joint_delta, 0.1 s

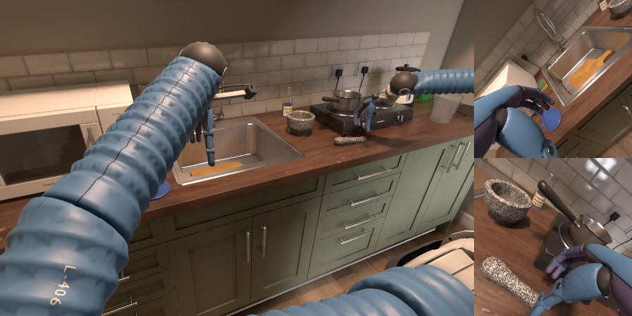R joints 136 58 -121 115 -105 62 -106, 731 -297 250, 3 14 -99, 98 -19 0, 62, tips 15 3 143, 24 80 142, 6 80 142, -9 32 70. L joints 25 105 13 125 97 -75 38, 518 477 403, 0 0 -100, -100 0 0, 116, tips 15 27 139, 23 -111 142, 6 -111 142, -11 -112 137. Torso joints 241. Camera -57 623 711, 80 -33 -49, -38 -92 -1

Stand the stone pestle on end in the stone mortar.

R497500500500497499501497t500502500i500498500m500497500r500500500 L501500499500500500500500
